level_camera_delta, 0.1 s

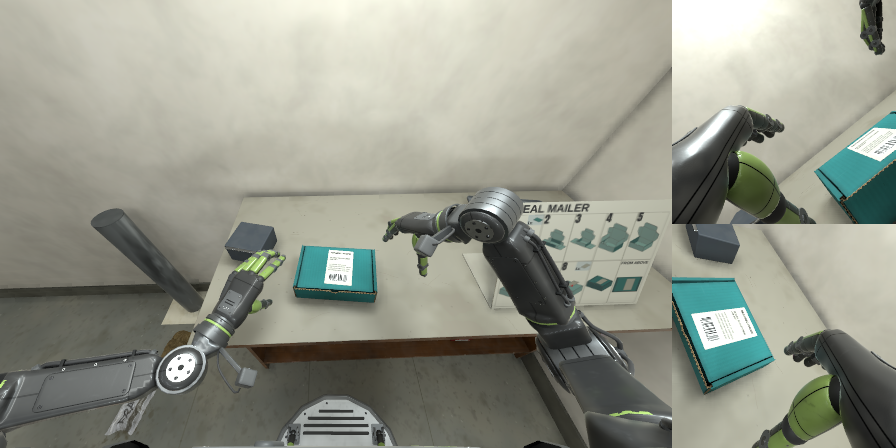R 159 426 319, 1 100 -2, -52 2 86, 96, tips 15 -12 123, 21 106 124, 4 106 126, -13 107 121, -28 104 102. L -147 479 279, 31 64 70, -26 77 -59, 96, tips 15 13 123, 21 -104 125, 4 -106 125, -13 -107 122, -28 -104 103. Base. Head 0 46. Camera 1449, 0 72 70, 100 0 0

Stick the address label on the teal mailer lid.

done
